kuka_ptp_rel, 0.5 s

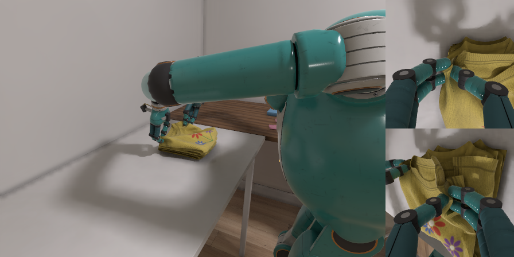R joints 70 53 -69 77 -68 55 -67, 549 -134 875, 8 58 -81, 7 -81 -58, 0, tips 0 -9 146, 12 5 147, -12 6 148. L joints 83 30 -77 68 -98 61 -36, 580 15 857, 20 -24 -95, -4 -97 23, 0, tips 0 7 143, 12 -7 145, -12 -8 145. Torso joints 486. Base. Camera 67 694 1229, 44 -82 -37, -88 -48 -1

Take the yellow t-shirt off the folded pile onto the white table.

R: PTP_REL {A1 -1.18, A2 1.49, A3 1.00, A4 2.01, A5 0.09, A6 -1.81, A7 -0.97}
L: PTP_REL {A1 -0.84, A2 2.07, A3 1.28, A4 2.85, A5 0.49, A6 -1.63, A7 -0.17}
